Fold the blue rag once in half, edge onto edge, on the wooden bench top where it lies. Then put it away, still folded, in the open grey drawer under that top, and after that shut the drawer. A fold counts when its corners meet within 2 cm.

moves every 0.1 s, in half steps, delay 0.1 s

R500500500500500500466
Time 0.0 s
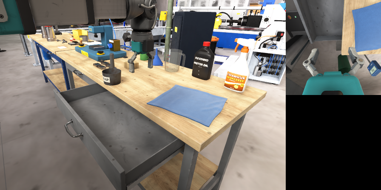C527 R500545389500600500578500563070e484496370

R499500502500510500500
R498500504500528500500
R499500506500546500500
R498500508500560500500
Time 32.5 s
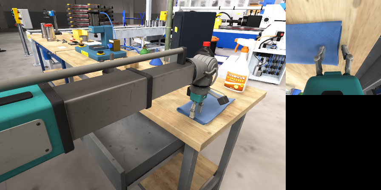C527 R554589388504600504426505433040e532540371

R500510500
R500510500
R500510500
R500510500
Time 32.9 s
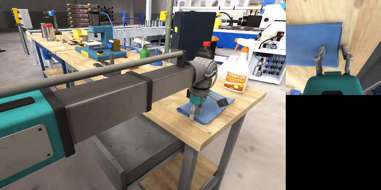C527 R554591388504600504426506433040e532542371

R500508500
R500498500e500498500
hold
hold
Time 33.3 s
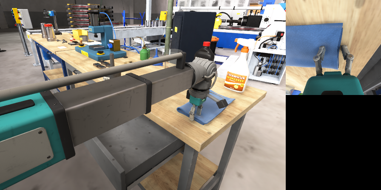C527 R554591388504600505426506433040e532543371

hold
hold
R504500505489500494491
R509500509481500488482
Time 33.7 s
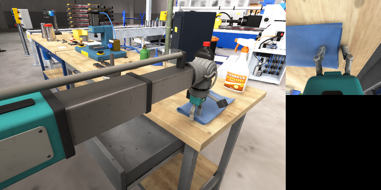C527 R554591388505600503426506433040e532542371

R508500511483500489500
R507498508490500493490
R505500507495502497490
R506502506496502498490
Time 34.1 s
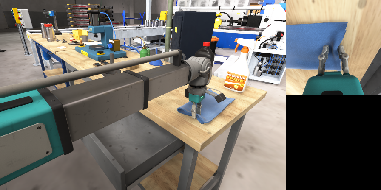C527 R555591390512599494426505433023e531542377

R504502505498500499490
R502500501497498501490
R502502501499500502493
R502502501499500502493
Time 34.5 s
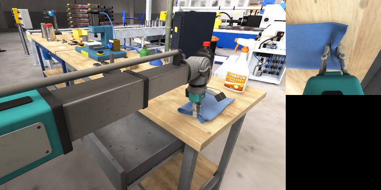C527 R556591391513599493426505433012e531543378

R500502500499500502495
hold
hold
hold
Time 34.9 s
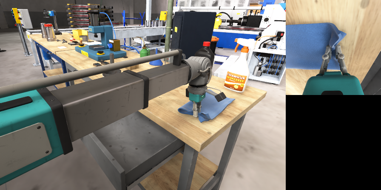C527 R556591391513599494426506433008e531543378

hold
R498500499508498489500
R497494496522494475500
R494484494536482467500
R493472492544472464500
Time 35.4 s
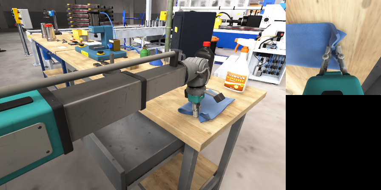C527 R556590390522598502428517432008e526543374

R490462488547464466500
R490456485549458472500
R486452484547454480500
R487448482545452483500
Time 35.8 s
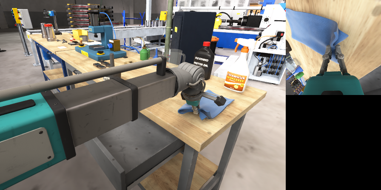C527 R554584389537584540454554430007e516543354

R487448482541450487500
R485450481540448492500
R482446479540448496500
R478442477542444497500
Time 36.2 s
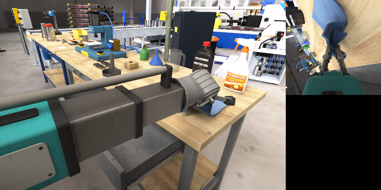C527 R551573385523563574484578439006e519543335

R474438477543442500500
R471436478543442505500
R464432474541442508500
R456430472542440511500
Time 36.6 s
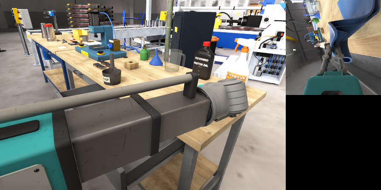C527 R545561380488537592504593463006e529543324

R444426473542442515500
R433422473541444521500
R415426480538456522500
R399430490534470522500
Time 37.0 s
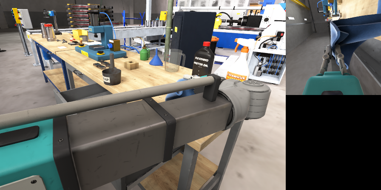C527 R534546374448507585503600494006e536543323

R389444509525484520500
R388458529518494517500
R391472549512498511500
R395484562
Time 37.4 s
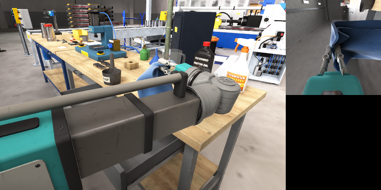C527 R512535376438483577489599512006e520543327

R403492573504500502500
R408496580
R412500585
R415502588
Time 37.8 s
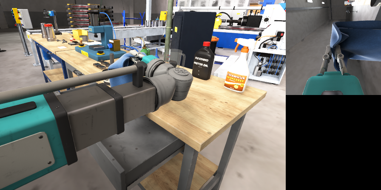C527 R490532391438480576487598516006e500542339

R416502591
R419500593
R421498594
R421500594
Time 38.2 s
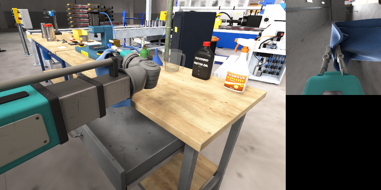C527 R472532411438479576487598516006e485543356

R421500594
R423500595
R435500581
R450500560
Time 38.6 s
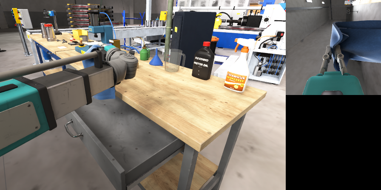C527 R455532431438479576487598516006e471543373

R471500534
R488500514
hold
hold
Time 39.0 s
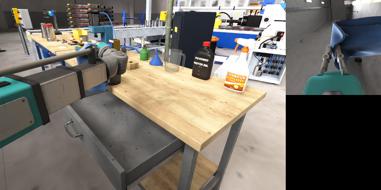C527 R448533440438479576487598516006e466543381

hold
hold
hold
hold
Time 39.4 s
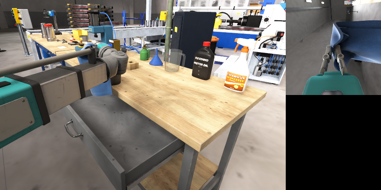C527 R448533440438479576487598516006e466543381

R500502500
R500514500e501514503
R500528500e501530503
R499540502e502538501
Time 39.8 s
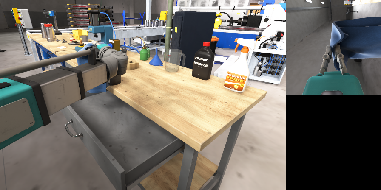C527 R448534440438480576487598516006e466544381

R500550500e502544501
R500556500e502544501
R500552500e502544501
R500550500e502544501
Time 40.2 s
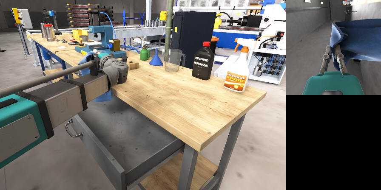C527 R448544440438481576488598515006e466553381

R500548500e500544500
R500550500e500544500
R500550500e500544500
R500550500e500544500
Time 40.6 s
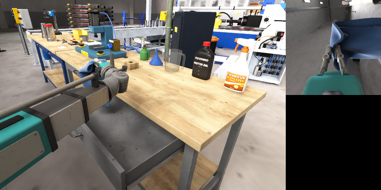C527 R448553440438481576488598515006e466563381

R500548500e500544500
R500548500e500544500
R500546500e500544500
R500538500e499544502
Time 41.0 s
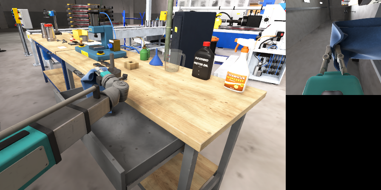C527 R448564440438481576488598515006e466573381

R500526500e499532502
hold
hold
hold
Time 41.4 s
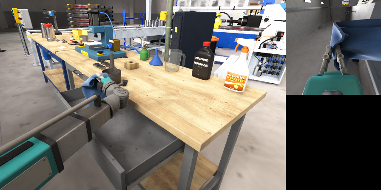C527 R448570440438479576487598516006e466580381

hold
hold
R513516484494500494500
R527532467486500488500
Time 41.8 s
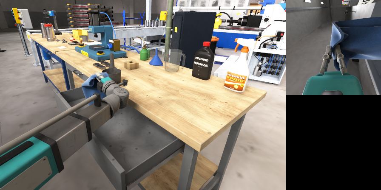C527 R448570440438480576487598516006e466580381

R540548449478500482500
R547560441473498479500
R553564438469500477500
R553566438470500475500
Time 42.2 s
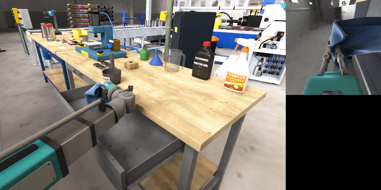C527 R456579430436499577499600501006e473580372

R552568437470500475500
R552568435468500474500
R552568435467498473500
R552568437468498472500
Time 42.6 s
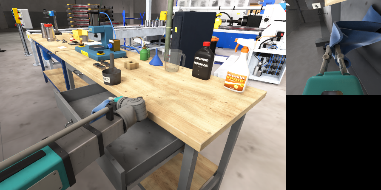C527 R468593416439527575516596479006e481580360

R553570438466500471500
R554570436464500470490
R555570434462500469500
R552568435459500467500
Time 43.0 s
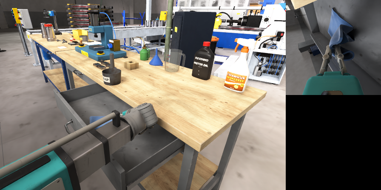C527 R479607402447556564535583456006e487580353

R552568435456498463500
R552562439454498462500
R542548450460500465500
R529530466469500472500
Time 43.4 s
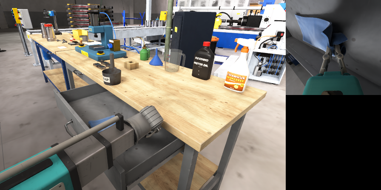C527 R491621387465584542553555435005e490580350

R515516485482500486500
R504506497492500494527
hold
hold
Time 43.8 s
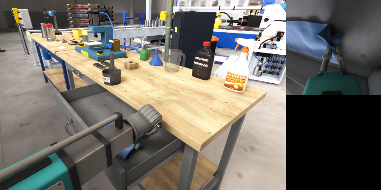C527 R495625383476593529558538428009e489580351

hold
hold
hold
hold
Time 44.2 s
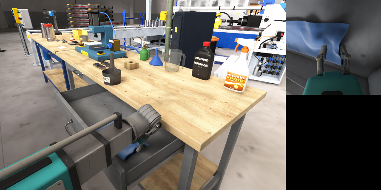C527 R494625383476593529559537428032e488580351

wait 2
R500494500
R500484500e503484499
R500470500e503470499
R500458500e503462499
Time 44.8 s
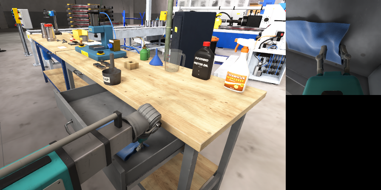C527 R494624383476593529559537428032e488578351

R500446500e504456497
R500440500e505456496
R500442500e504456497
R500442500e503456499
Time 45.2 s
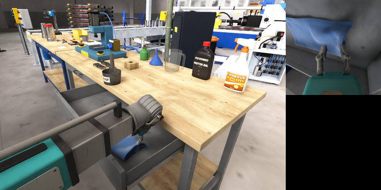C527 R494614383475592530558539428032e489569351

R500444500e502456501
R500446500e502456501
R500444500e503456499
R500444500e503456499
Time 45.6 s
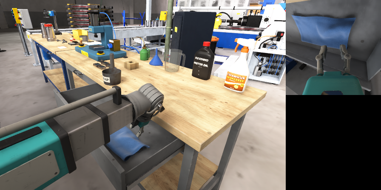C527 R494604383475592530558539428032e489559351

R500444500e503456499
R500450500e501456503
R500460500e498460504
R500478500498500499500e498476504
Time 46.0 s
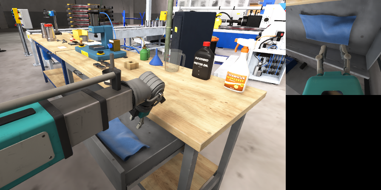C527 R495594383476592529558538428032e489549351

hold
hold
hold
hold
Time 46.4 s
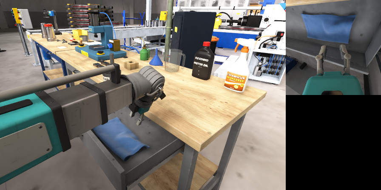C527 R495591383476593529558537428032e488546351

R518500487505484496500
R541500474507466490500
R562500460512452486500
R571500451517444482500
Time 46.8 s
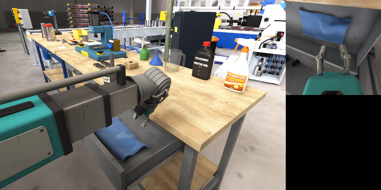C527 R500591379476593528571537440032e492546349

R575500447517438480500
R574500449515440481500
R563500458511450483500
R545500470509464487500
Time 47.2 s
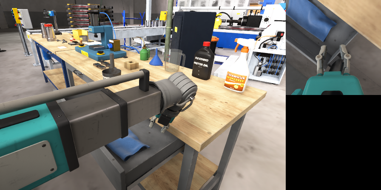C527 R516591368476593529593531481032e506546340

R522500484504480493500
hold
hold
hold
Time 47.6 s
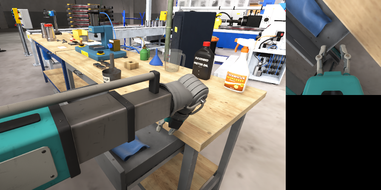C527 R520591365476593528596527494032e511546337

R473506508497484492468
R442510515492464485500
R418512522487448477500
R410512529485440472500
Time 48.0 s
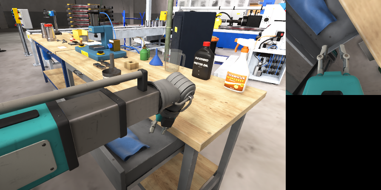C527 R512593367479595521598520510024e505546341

R407510535485434469500
R413508536485434472500
R433504533487446477500
R455502526491464484500
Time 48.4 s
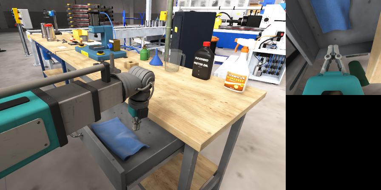C527 R493595374494600503585503553000e482546353

R476500515496480491500
hold
R500500500
hold
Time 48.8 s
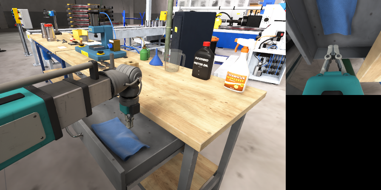C527 R489595377500600499577500564000e473546358

hold
R500508500e500508500
R500522500e500522500
R500538500e500536500
R500550500e500544500
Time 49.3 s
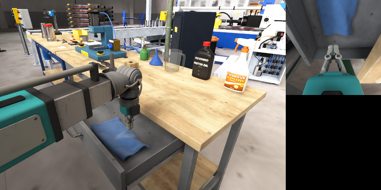C527 R489597377500600500577500563000e474548358

R500558500e500546500
R500556500e500544500
R500556500e500544500
R500558500e500544500
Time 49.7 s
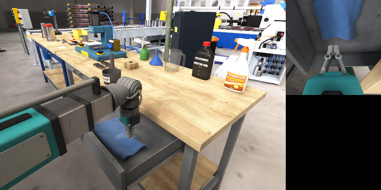C527 R489607377500600500577500563000e474558358

R500558500e500544500
R500556500e500544500
R500552500e500544500
R500542500e500542500
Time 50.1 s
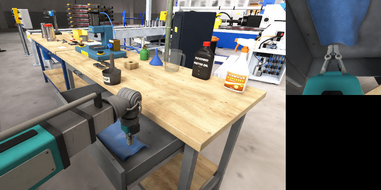C527 R489617377500600500577500563000e474568358

R500524500e500524500
hold
hold
hold
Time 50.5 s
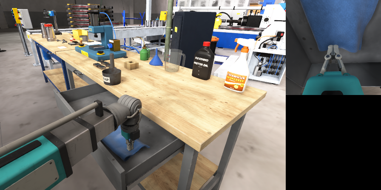C527 R489622377500600500577500563000e474574358

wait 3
R500502500
R500504500
R500504500
R500504500
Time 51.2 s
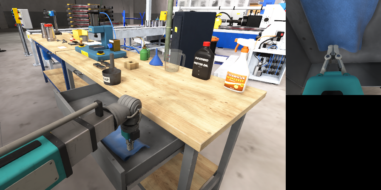C527 R489623377500600500577500563000e474574358

R500506500
R500508500
R500510500
R500510500
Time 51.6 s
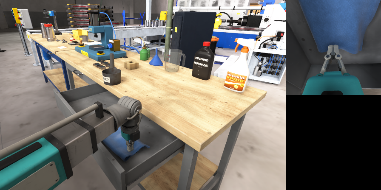C527 R489624377500600500577500563000e474575358

R500510500
R500508500
R500508500
R500510500
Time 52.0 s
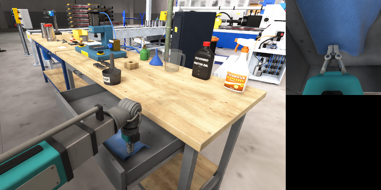C527 R489626377500600500577500563000e474577358

R500510500
R500510500
R500508500
R499508502
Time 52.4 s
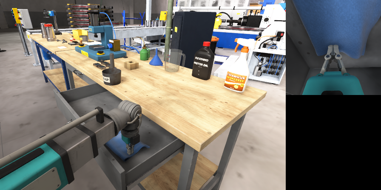C527 R489628377500600500577500563000e474580358

R500498500e500498500
hold
hold
hold
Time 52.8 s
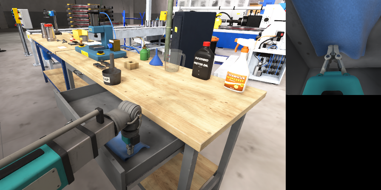C527 R489628377500600500577500563000e474580358

hold
R495500497
R490500493
R486500488
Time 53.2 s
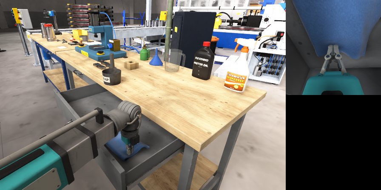C527 R489629377500600500577500563000e473580357

R484500487
R486500488
R488500489
R489500492
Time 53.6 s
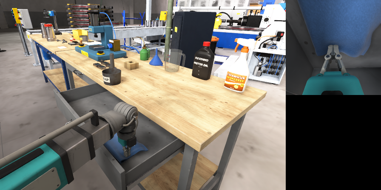C527 R486628374500600500577500563000e471580355

R492500494
hold
hold
R498500499
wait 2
